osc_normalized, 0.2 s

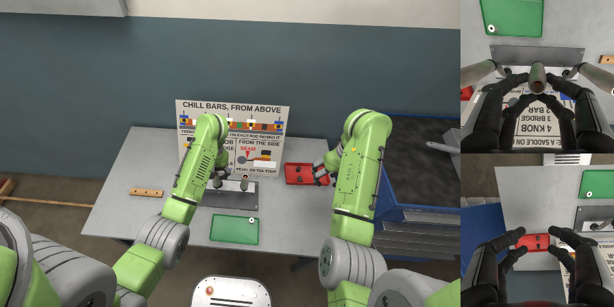R 463 -283 1042, 0 0 -100, -1 100 0, 35, tips 18 -26 146, 18 26 146, -18 26 146, -18 -25 146. L 495 92 971, 1 0 -100, 0 100 0, 21, tips 19 19 145, 18 -19 145, -18 -3 146, -18 6 146. Base. Head 5 55. Camera 104 5 1665, 57 5 -82, 9 -100 0

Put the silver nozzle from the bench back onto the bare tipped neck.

[0.000, 0.000, 0.000, 0.000, 0.000, 0.000, 0.43, 0.000, 0.000, 0.000, 0.000, 0.000, 0.000, 0.000, 0.000, 0.000, 0.000, 0.000, 0.000, 0.007, -0.001, -0.007, 0.000, 0.000, 0.000, 0.89, 0.000, 0.000, 0.000, 0.000, 0.000, 0.000, 0.000, 0.000, 0.000, 0.000, 0.000, 0.000, 0.000, 0.000, 0.000, 0.000, 0.000]
